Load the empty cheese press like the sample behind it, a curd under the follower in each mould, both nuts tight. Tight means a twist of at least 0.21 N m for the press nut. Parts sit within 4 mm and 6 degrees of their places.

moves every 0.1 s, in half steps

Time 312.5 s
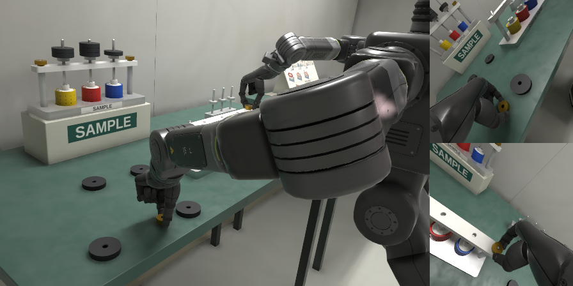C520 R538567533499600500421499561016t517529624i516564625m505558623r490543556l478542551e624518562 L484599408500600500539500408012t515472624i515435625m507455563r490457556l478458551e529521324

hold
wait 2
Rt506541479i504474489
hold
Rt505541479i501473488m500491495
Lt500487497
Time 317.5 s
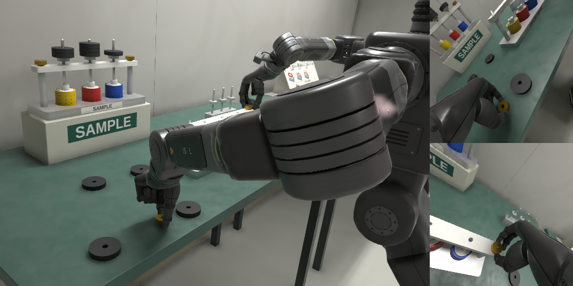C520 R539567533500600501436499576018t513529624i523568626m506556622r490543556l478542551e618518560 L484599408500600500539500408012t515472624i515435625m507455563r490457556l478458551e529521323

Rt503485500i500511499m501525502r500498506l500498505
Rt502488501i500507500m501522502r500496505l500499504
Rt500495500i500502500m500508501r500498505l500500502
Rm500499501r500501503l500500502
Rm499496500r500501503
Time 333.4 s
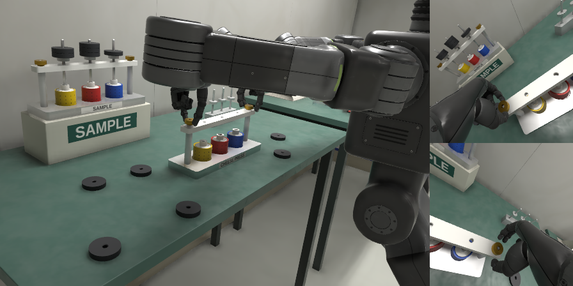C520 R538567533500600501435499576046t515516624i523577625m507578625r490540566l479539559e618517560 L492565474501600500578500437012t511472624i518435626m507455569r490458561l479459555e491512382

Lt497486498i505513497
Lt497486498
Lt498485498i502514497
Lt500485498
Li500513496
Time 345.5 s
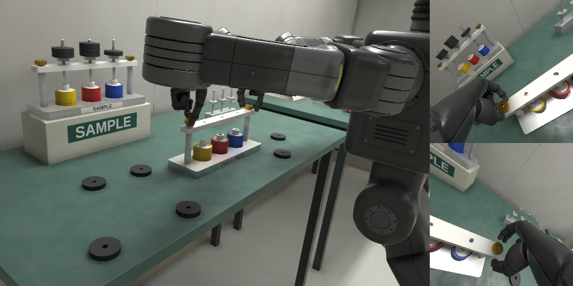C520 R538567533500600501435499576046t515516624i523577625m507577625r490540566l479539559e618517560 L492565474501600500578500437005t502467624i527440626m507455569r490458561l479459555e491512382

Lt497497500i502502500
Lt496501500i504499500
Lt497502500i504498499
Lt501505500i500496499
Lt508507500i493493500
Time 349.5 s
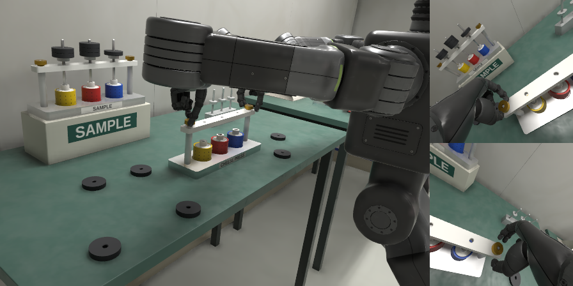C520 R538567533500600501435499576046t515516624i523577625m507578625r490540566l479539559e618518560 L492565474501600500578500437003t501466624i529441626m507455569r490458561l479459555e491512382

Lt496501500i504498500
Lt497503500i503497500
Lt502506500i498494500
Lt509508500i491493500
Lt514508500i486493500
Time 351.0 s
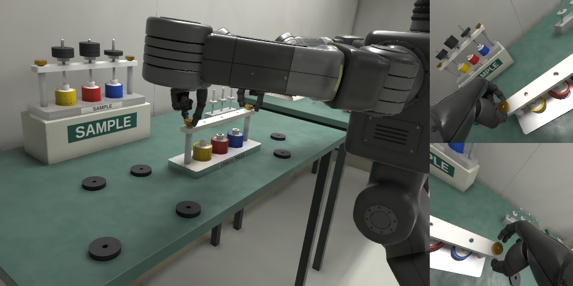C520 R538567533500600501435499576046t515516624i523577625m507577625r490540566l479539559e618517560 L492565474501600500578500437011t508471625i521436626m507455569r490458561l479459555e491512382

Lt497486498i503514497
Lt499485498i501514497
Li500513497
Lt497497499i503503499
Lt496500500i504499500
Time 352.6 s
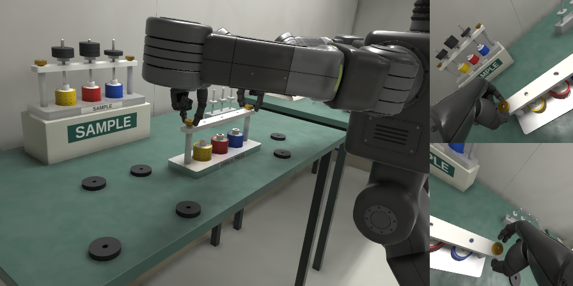C520 R538567533500600501435499576046t515516624i523577625m507577625r490540566l479539559e618517560 L492565474501600500578500437013t514473624i515434626m507455569r490458561l479459555e491512382

Lt497488498i504512497
Lt496487498i504512497
Lt496486498i504513497
Lt497485498i504514497
Lt498485498
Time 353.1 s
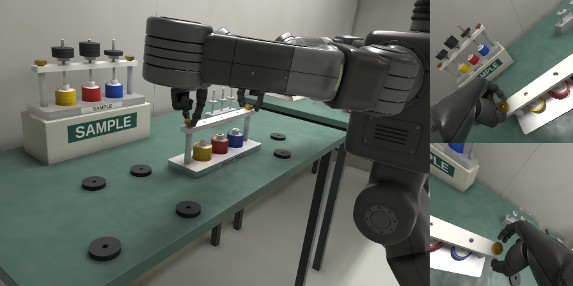C520 R538567533500600501435499576046t515516624i523577625m507577625r490540566l479539559e618517560 L492565474501600500578500437009t506470625i524437626m507455569r490458561l479459555e491512382

Lt500485498i501514497
Li499513496
Lt497498499i504501499
Lt496501500i504498500
Lt497503500i502496500
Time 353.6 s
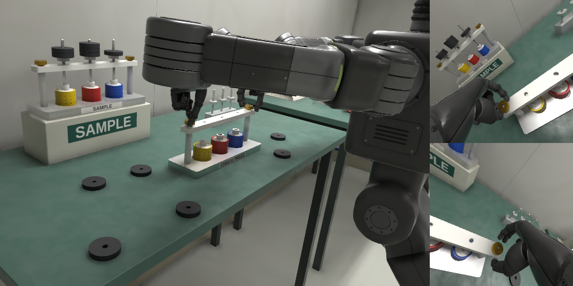C520 R538567533500600501435499576046t515516624i523577625m507577625r490540566l479539559e618518560 L492565474501600500578500437004t499467624i531441626m507455569r490458561l479459555e491512382

Lt503506500i496494500
L503498499t511508500i490492500
Lt515508500i486493500
Lt513504500i489497500
Lt507497499i494503499
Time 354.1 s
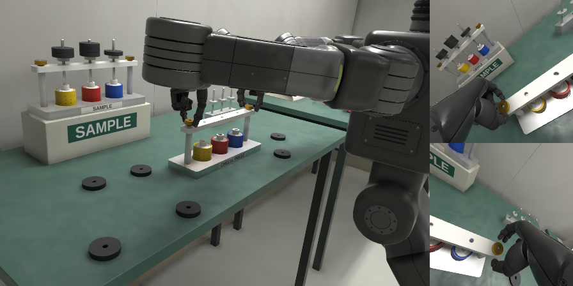C520 R538567533500600501435499576046t515516624i523577625m507577625r490540566l479539559e618517560 L492565474501600500578500437018t512476625i517431626m507455569r490458561l479459555e491512382

Lt503490498i498510498
Lt501487498i500513498
Lt499488498i502512498
Lt498489497
Lt498488497i504512497
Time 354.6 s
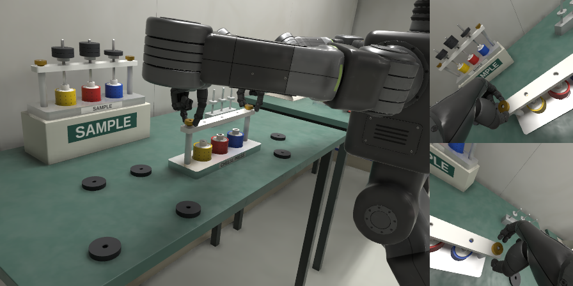C520 R538567533500600501435499576046t515516624i523577625m507578625r490540566l479539559e618517560 L492565474501600500577500437013t513473624i516435626m507455569r490458561l479459555e491512382

Lt497488497i504512496
Lt496487498i504513497
Lt496486498i504513497
Lt497485498i503513497
Lt499484498i502513497
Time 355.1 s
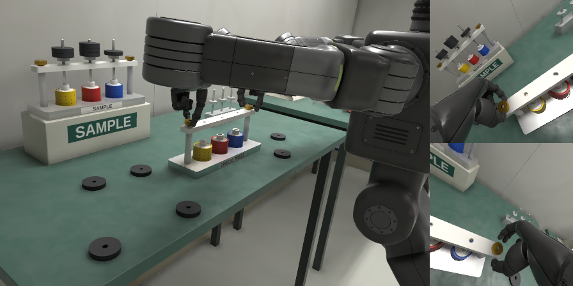C520 R538567533500600501435499576046t515516624i523577625m507578625r490540566l479539559e618517560 L492565474501600500578500437009t505470624i524438626m507455569r490458561l479459555e490512382

Li500513496
Lt496497500i503502500
Lt495500500i504499500
Lt496501500i503498500
Lt501504499i499495499
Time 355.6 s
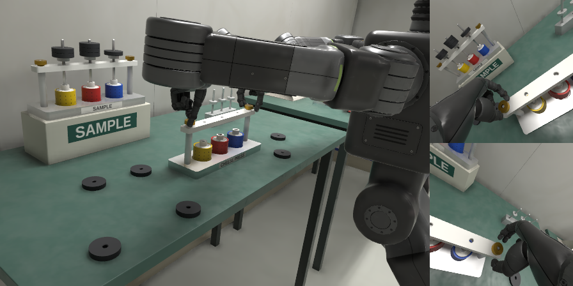C520 R538567533500600501435499576046t515516624i523577625m507578625r490540566l479539559e618518560 L492565474501600500578500437005t498468625i530440626m507455569r490458561l479459555e491512382

Lt508507500i493493500
Lt514508500i487492500
Lt514506500i487495500
Lt510500499i492501499
Lt505493499i497508499
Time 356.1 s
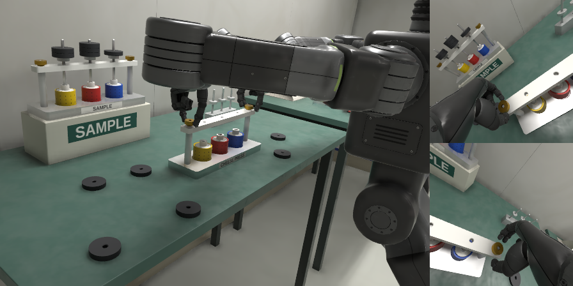C520 R538567533500600501435499576046t515516624i523577625m507577625r490540566l479539559e618517560 L492565474501600500578500437017t513475624i516432625m507455569r490458561l479459555e491512382

Lt502488498i500512498
Lt499488498i501512498
Lt498489497
Lt498489497i503511497
Lt497488497i504512497
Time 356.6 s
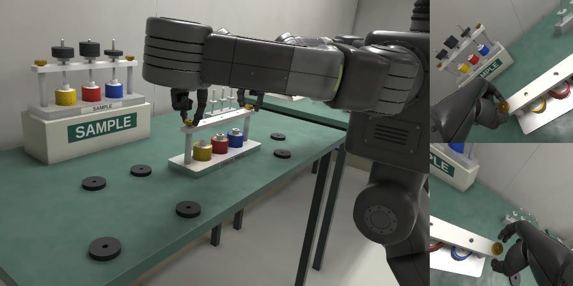C520 R538567533500600501435499576046t515516624i523577625m507577625r490540566l479539559e618517560 L492565474501600501578500437012t512472624i517435626m507455569r490458561l479459555e491512382

Lt496487498i505512497
Lt496486498i505513497
Lt497485498i504513497
Lt498485498i502513497
Lt500485498i500513497
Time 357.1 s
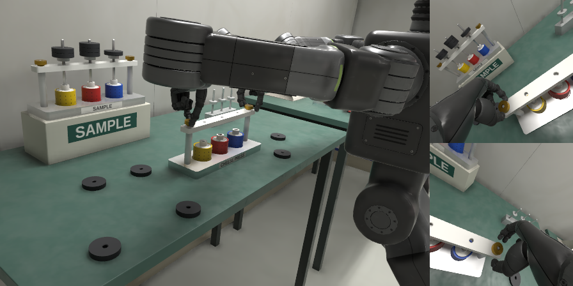C520 R538567533500600501435499576046t515516624i523577625m507578625r490540566l479539559e618517560 L492565474501600500578500437006t502468624i526439626m507455569r490458561l479459555e491512382

Lt497496500i503503500
Lt497499500i504500500
Lt496501500i504498500
Lt499503499i501497499
Lt505506500i495494500
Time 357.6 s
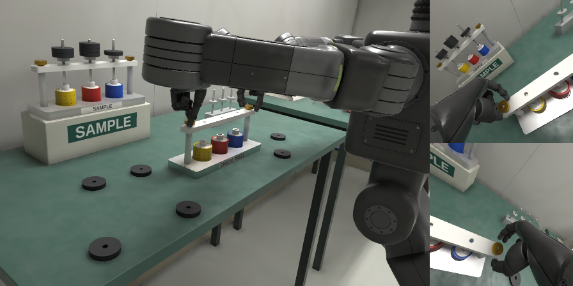C520 R538567533500600501435499576046t515516624i523577625m507577625r490540566l479539559e618518560 L492565474501600500578500437007t498468624i531439626m507455569r490458561l479459555e491512382

Lt512508500i489492500
Lt515508500i486493500
Lt512503499i490498499
Lt506496499i495505499
Lt502489498i499511498
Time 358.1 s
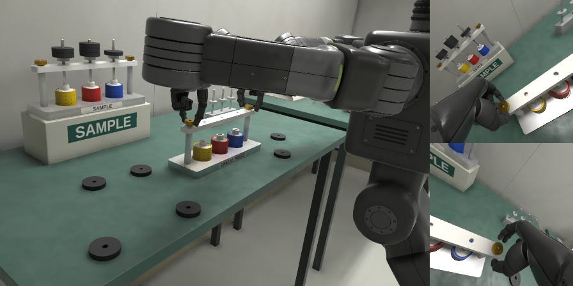C520 R538567533500600501435499576046t515516624i523577625m507577625r490540566l479539559e618517560 L492565474501600500578500437015t514474624i516433625m507455569r490458561l479459555e491512382

Lt501487498i501513498
Lt499489498
Lt498489498i503512497
Lt497488498i504512497
Lt496488498i504512497
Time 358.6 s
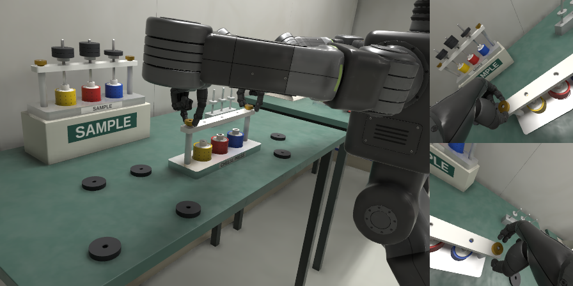C520 R538567533500600501435499576046t515516624i523577625m507578625r490540566l479539559e618517560 L492565474501600501578500437012t512472624i517435626m507455569r490458561l479459555e491512382

Lt496487498i504513497
L501500498t497486498i504513497
Lt498485498i503514497
Lt500485498i502513497
Li500513497
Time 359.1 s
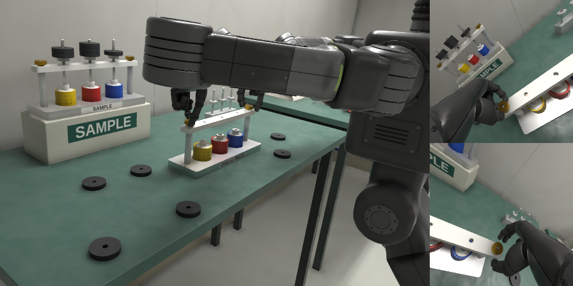C520 R538567533500600501435499576046t515516624i523577625m507577625r490540566l479539559e618517560 L492565474501600500578500437005t501467624i527441626m507455569r490458561l479459555e491512382

Lt497498500i503501500
Lt496501500i504498500
Lt497502500i503497500
Lt502505500i498494500
Lt509508500i491492500
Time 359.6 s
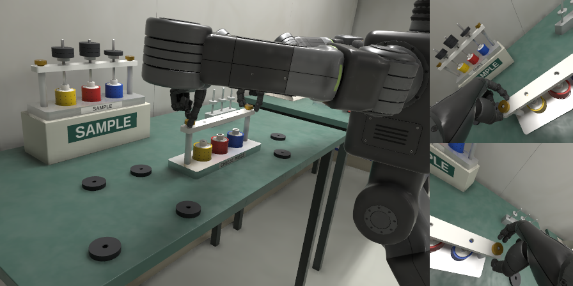C520 R538567533500600501435499576046t515516624i523577625m507578625r490540566l479539559e618518560 L492566474501600500578500437007t498469624i531438626m507455569r490458561l479459555e491513382

Lt514508500i486493500
Lt513505499i487497499
Lt508499499i493502499
Lt504492498i498508498
Lt502488498i501512498
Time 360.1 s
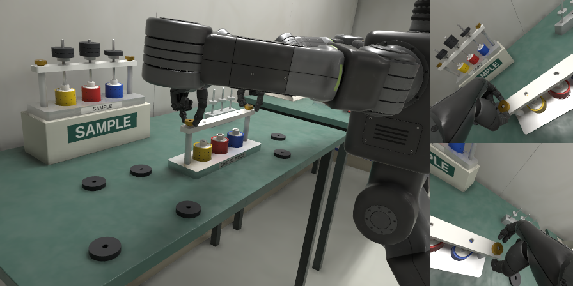C520 R538567533500600501435499576046t515516624i523577625m507577625r490540566l479539559e618517560 L492566474501600500578500437013t514473624i515434625m507455569r490458561l479459555e491513382

Lt499488498i501512498
Li502512498
L503498499t498488498i503512497
Lt498488498i505512497
Lt497487498i505513497
Lt497486498i505513497
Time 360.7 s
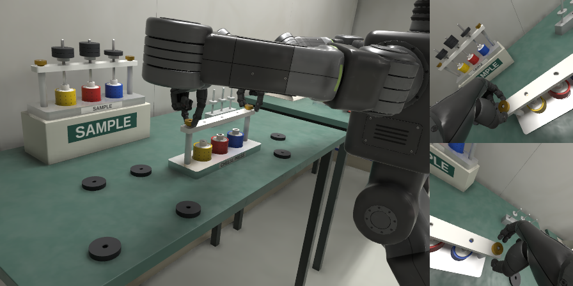C520 R538567533500600501435499576046t515516624i523577625m507578625r490540566l479539559e618517560 L492565474501600501578500437011t508471624i521436626m507455569r490458561l479459555e491513382

Lt497485498i503514497
Lt499485498i502514496
Lt501485498
Lt497497499i503503499
Lt496500500i504500500
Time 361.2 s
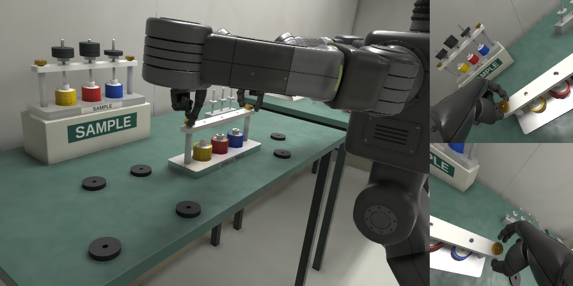C520 R538567533500600501435499576046t515516624i523577625m507577625r490540566l479539559e618518560 L492565474501600500578500437004t501466624i528441626m507455569r490458561l479459555e491513382

Lt496502500i504498500
Lt500504500i500496500
Lt507507500i494493500
Lt513508500i488492500
Lt514507500i486494500
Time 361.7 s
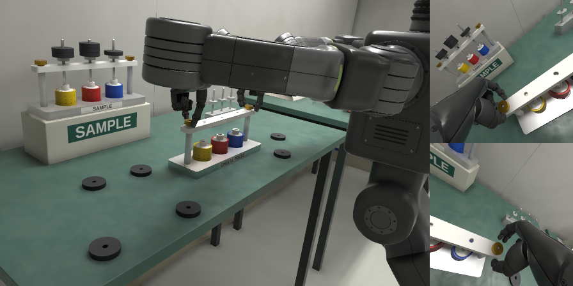C520 R538567533500600501435499576046t515516624i523577625m507577625r490540566l479539559e618517560 L492566474501600500578500437016t507474624i522432626m507455569r490458561l479459555e491513382

Lt510501499i490499499
Lt505494499i495506499
Lt503488498i500512498
Lt501488498i501513498
Lt498489498i502512498
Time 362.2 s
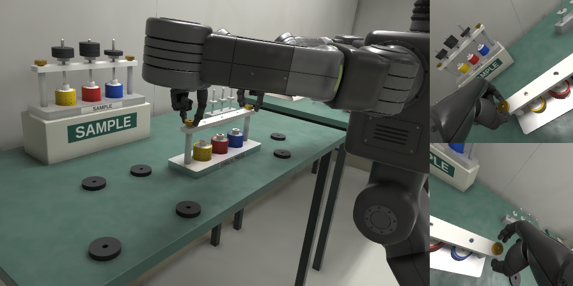C520 R538567533500600501435499576046t515516624i523577625m507578625r490540566l479539559e618517560 L492565474501600500578500437013t514472624i515435626m507455569r490458561l479459555e491513382

Li503512497
Lt496488498i504512497
Lt497487498i505512497
Lt497486498i505513497
Lt498486498i504513497
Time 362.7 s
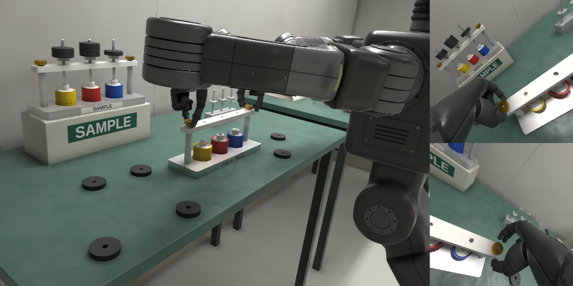C520 R538567533500600501435499576046t515516624i523577625m507577625r490540566l479539559e618517560 L492565474501600500578500437010t508471625i522436626m507455569r490458561l479459555e491513382

Lt498486498i502514497
Lt500486498i500513496
Lt502486498i499513496
Lt497499500i504501500
Lt496501500i505498500
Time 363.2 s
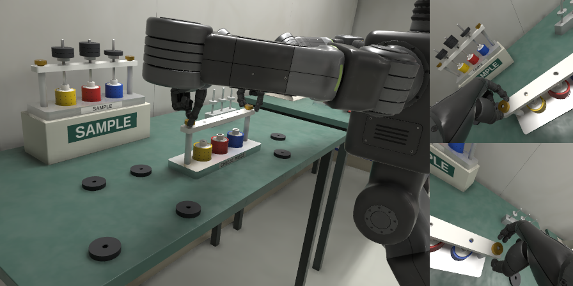C520 R538567533500600501435499576046t515516624i523577625m507577625r490540566l479539559e618518560 L492565474501600500578500437003t500466624i529441626m507455569r490458561l479459555e491513382

Lt498503500i503496500
Lt503506500i496494500
Lt510508500i489492500
Lt515508500i486493500
Lt513504499i489497499
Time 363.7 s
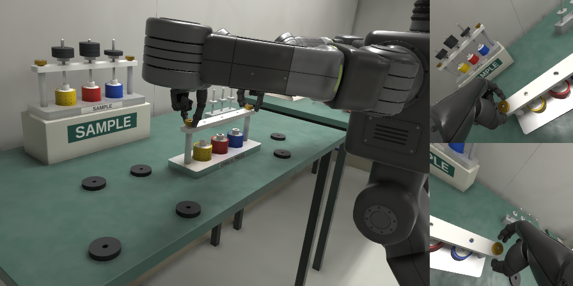C520 R538567533500600501435499576046t515516624i523577625m507578625r490540566l479539559e618517560 L492566474501600500578500437017t510475625i519431626m507455569r490458561l479459555e491513382

Lt507497499i494504499
Lt503490498i498510498
Lt501487498i500513498
Lt499489498i502512498
Lt498489498
Lt497488498i504512497
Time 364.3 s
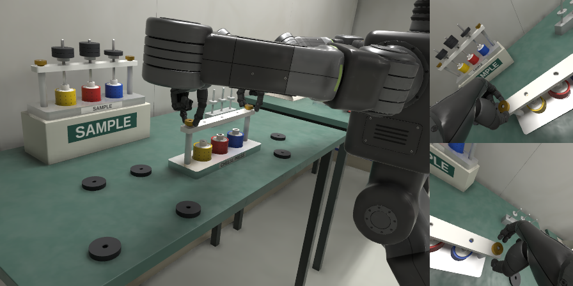C520 R538567533500600501435499576046t515516624i523577625m507577625r490540566l479539559e618517560 L492565474501600501578500437013t513473624i516435626m507455569r490458561l479459555e490513382

Lt496488498i504512497
Lt496487498i505513497
Lt496486498i504513497
L501500498t498485498i503514497
Lt500485498i502514497
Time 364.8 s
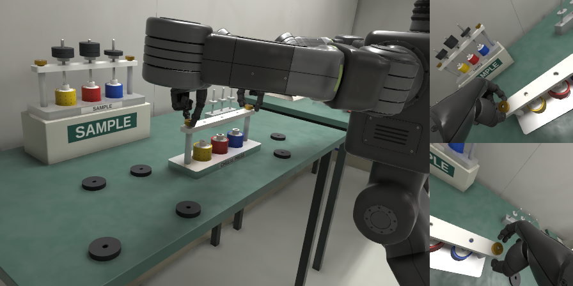C520 R538567533500600501435499576046t515516624i523577625m507578625r490540566l479539559e618517560 L492565474501600501578500437008t504469625i524438626m507455569r490458561l479459555e491513382

hold
Lt497497499i503502499
Lt496501500i504498500
Lt496502500
Lt501505500i499495500
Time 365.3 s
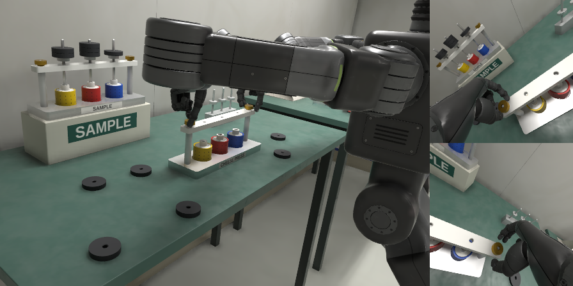C520 R538567533500600501435499576046t515516624i523577625m507578625r490540566l479539559e618518560 L492566474501600500578500437005t498468624i531440626m507455569r490458561l479459555e490513382

Lt508507500i492493500
Lt514508500i487492500
Lt514506500i487495500
Lt509500499i491501499
Lt505493499i497508499
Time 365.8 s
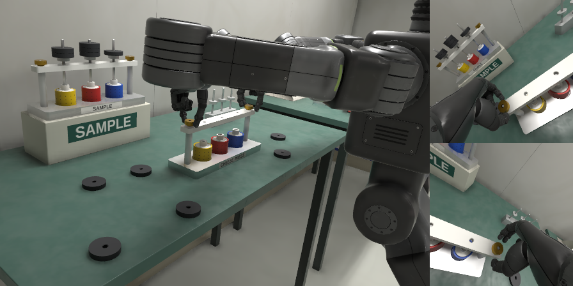C520 R538567533500600501435499576046t515516624i523577625m507577625r490540566l479539559e618517560 L492566474501600500578500437018t512476624i517431626m507455569r490458561l479459555e491513382

Lt502488498i500512498
Lt499488498i502512497
Lt498489498i502512497
Lt498489498i503512497
Lt498488498i504512497
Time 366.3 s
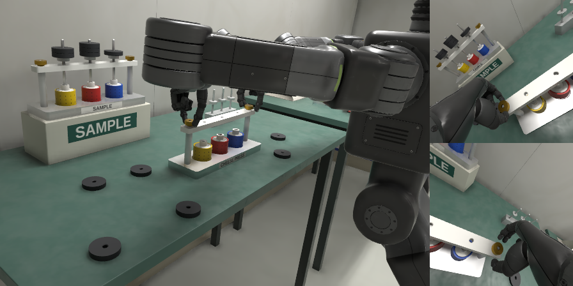C520 R538567533500600501435499576046t515516624i523577625m507577625r490540566l479539559e618517560 L492566474501600500578500437013t512472624i516435626m507455569r490458561l479459555e490513382

Lt497487498i505512497
Lt496486498i504513497
Lt497486498i503514497
Lt499485498i502514497
Lt501486498
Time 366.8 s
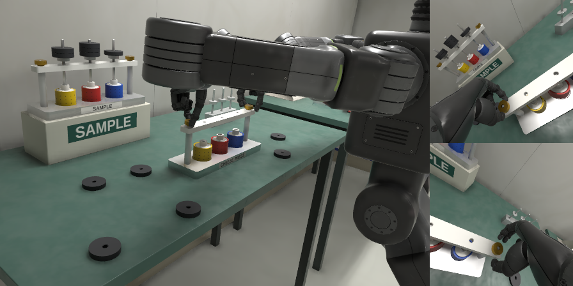C520 R538567533500600501435499576046t515516624i523577625m507578625r490540566l479539559e618517560 L492566474501600500578500437006t502468624i527440626m507455569r490458561l479459555e491513382

Lt497496499i503503499
Lt496499499i503500499
Lt495501500i504499500
Lt499503500i502497500
Lt505507500i496494500
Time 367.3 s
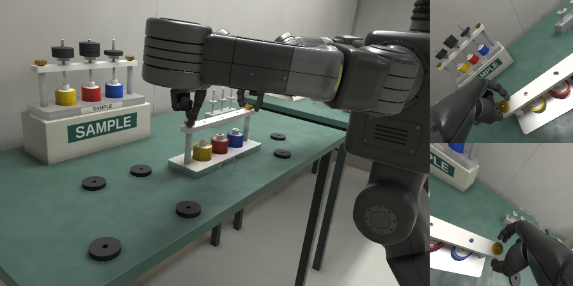C520 R538567533500600501435499576046t515516624i523577625m507577625r490540566l479539559e618517560 L492566474501600500578500437007t498468624i531438626m507455569r490458561l479459555e491513382

Lt512508500i489492500
Lt515507500i486493500
Lt511503500i489498500
Lt506496499i494505499
Lt503489498i499511498
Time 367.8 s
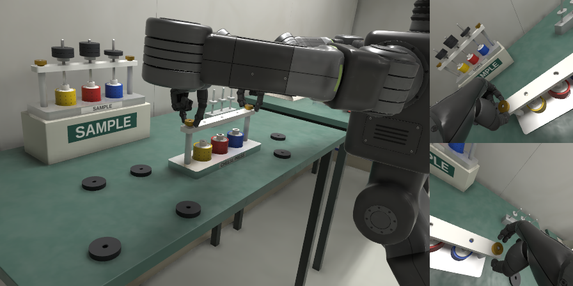C520 R538567533500600501435499576046t515516624i523577625m507577625r490540566l479539559e618517560 L492566474501600500578500437015t514474624i515433625m507455569r490458561l479459555e490513382

Lt502487498i501513498
Lt499489498
Lt498489498i503512497
Lt497489498i504512497
Lt497488497i505512496
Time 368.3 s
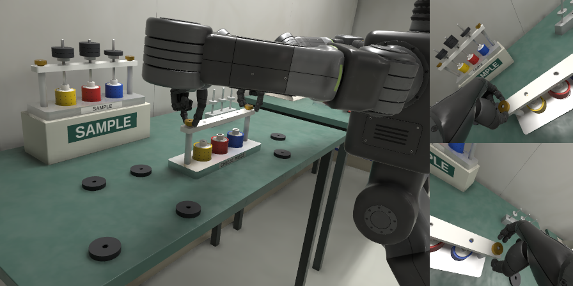C520 R538567533500600501435499576046t515516624i523577625m507577625r490540566l479539559e618517560 L492566474501600501578500437012t512472624i517435626m507455569r490458561l479459555e490513382

Lt497487498i505513497
Lt497486498i504513497
Lt498485498i502513497
Lt500485498i501513496
Li499513496
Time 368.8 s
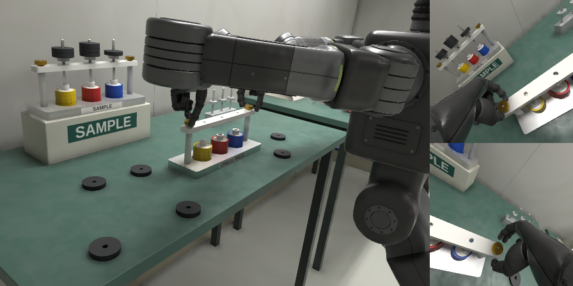C520 R538567533500600501435499576046t515516624i523577625m507577625r490540566l479539559e618517560 L492566474501600500578500437004t501467624i528440626m507455569r490458561l479459555e491513382

Lt497498500i503502500
Lt496502500i504498500
Li503497500
Lt502505500i498494500
Lt509508500i491493500
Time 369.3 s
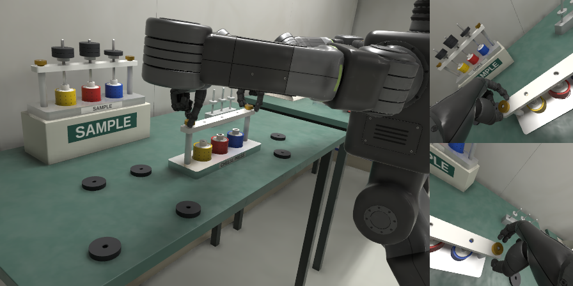C520 R538567533500600501435499576046t515516624i523577625m507578625r490540566l479539559e618518560 L492566474501600500578500437009t499470624i529436626m507455569r490458561l479459555e490513382

Lt514508500i486493500
Lt513505500i487497500
Lt509499499i493502499
Lt504492498i498509498
Lt502488498i501512498
Lt499488498i502512498
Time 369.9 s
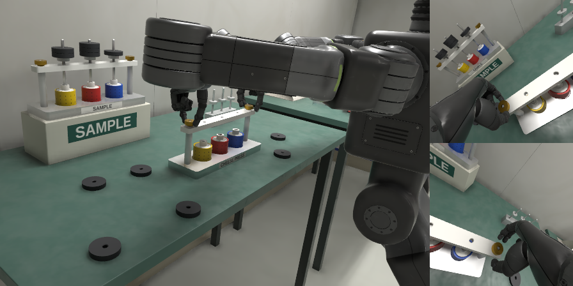C520 R538567533500600501435499576046t515516624i523577625m507577625r490540566l479539559e618517560 L492566474501600500578500437013t514473624i515434626m507455569r490458561l479459555e490513382

Lt498489498
Lt497488498i503512497
Lt497488498i504512497
Lt496487498i504513497
Lt496486498i504513497
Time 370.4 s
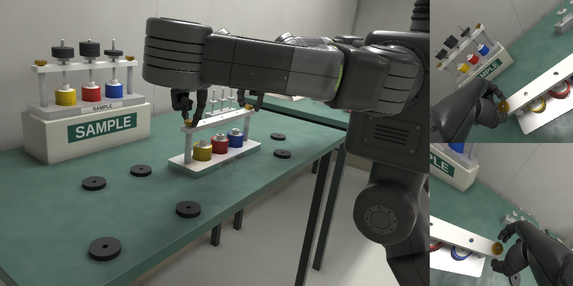C520 R538567533500600501435499576046t515516624i523577625m507577625r490540566l479539559e618517560 L492565474501600501578500437012t510472625i520435626m507455569r490458561l479459555e491513382

L501500498t497485498i503514497
Lt499485498i502514497
Lt501486498i500513496
Lt497497499i503503499
Lt496500500i504500500
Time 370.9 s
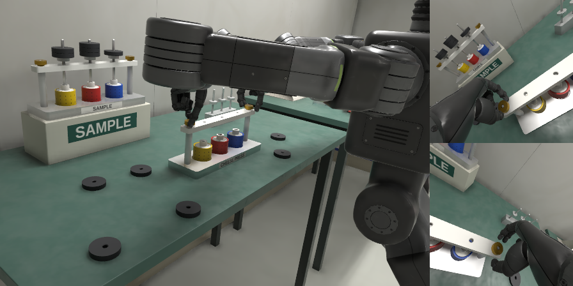C520 R538567533500600501435499576046t515516624i523577625m507578625r490540566l479539559e618518560 L492566474501600500578500437004t500467624i529441626m507455569r490458561l479459555e491513382

Lt496501500i504498500
Lt500504500i500496500
Lt507507500i494493500
Lt513508500i488492500
Lt514507500i486494500
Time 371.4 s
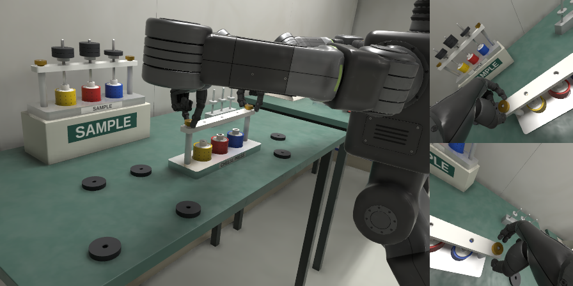C520 R538567533500600501435499576046t515516624i523577625m507577625r490540566l479539559e618517560 L492566474501600500578500437014t504473624i525434626m507455569r490458561l479459555e491513382

Lt510501499i490499499
Lt506494499i496506499
Lt503488498i500512498
Lt501488498i501513498
Lt499489498i502512497
Lt498489498i503512497
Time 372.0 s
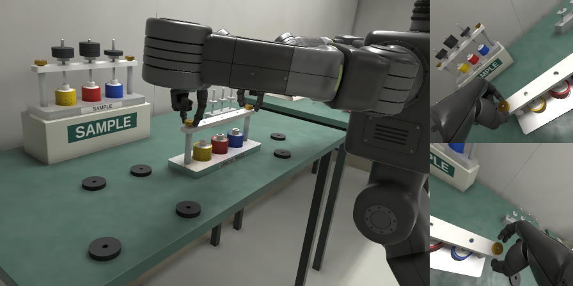C520 R538567533500600501435499576046t515516624i523577625m507578625r490540566l479539559e618517560 L492566474501600501578500437013t514472624i515435626m507455569r490458561l479459555e490513382

Lt497488498i504512497
Lt496488498i504512497
Lt496487498i504513497
Lt497486498i504514497
Lt498485498i503514497
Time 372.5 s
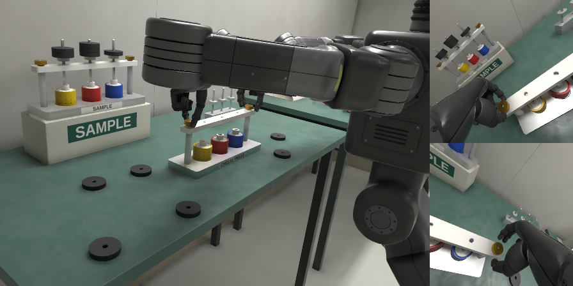C520 R538567533500600501435499576046t515516624i523577625m507577625r490540566l479539559e618517560 L492566474501600501578500437009t506470625i523437626m507455569r490458561l479459555e491513382

Lt500485498i502514496
hold
Lt497499499i503501499
Lt496502500i504498500
Lt497504500i502497500
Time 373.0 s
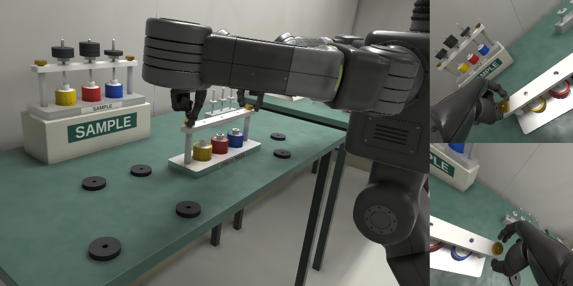C520 R538567533500600501435499576046t515516624i523577625m507577625r490540566l479539559e618517560 L492566474501600500578500437004t499466624i530440625m507455569r490458561l479459555e491513382

Lt503506500i497494500
Lt511508500i490492500
Lt515507500i486493500
Lt512504500i488497500
Lt507497499i494504499
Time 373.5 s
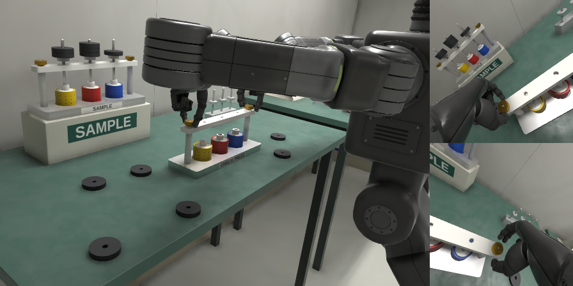C520 R538567533500600501435499576046t515516624i523577625m507577625r490540566l479539559e618517560 L492566474501600500578500437018t512476624i517431626m507455569r490458561l479459555e491513382

Lt503491498i498510498
Lt502487498i501513498
Lt499489498
Lt498489498i502511498
Lt497489498i503512497
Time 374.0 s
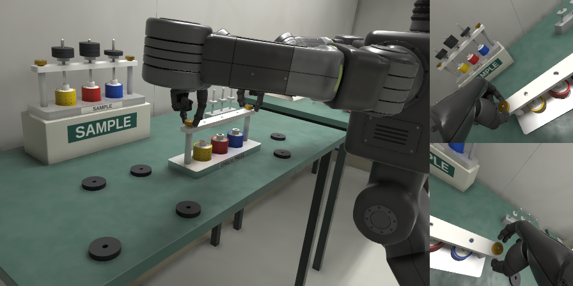C520 R538567533500600501435499576046t515516624i523577625m507577625r490540566l479539559e618517560 L492566474501600501578500437012t513472624i515435626m507455569r490458561l479459555e490513382

Lt497488498i505512497
Lt496487498i505513497
Lt497486498i505513497
Lt498486498i503514497
Lt500486498i502514496
